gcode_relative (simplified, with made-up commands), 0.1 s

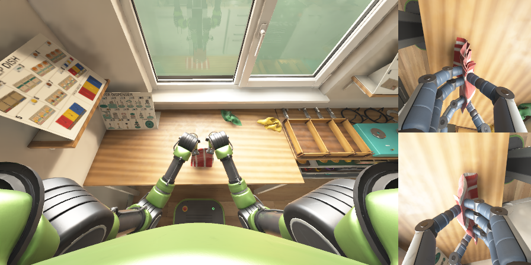R 451 -65 941, -6 15 -99, -99 10 8, 3, tips 0 -14 144, 12 6 145, -12 6 147. L 443 18 938, -7 -16 -99, 100 5 -8, 2, tips 0 12 142, 12 -10 144, -12 -5 147. Base. Head 0 58. Camera 102 0 1708, 53 0 -85, 0 -100 0

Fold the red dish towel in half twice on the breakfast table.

T1 G91 G1 X7.3 Y1.3 Z-9.0 A0.0 B0.0 C0.0 S0.1
T2 G91 G1 X7.9 Y-0.6 Z-9.9 A0.0 B0.0 C0.0 S0.0
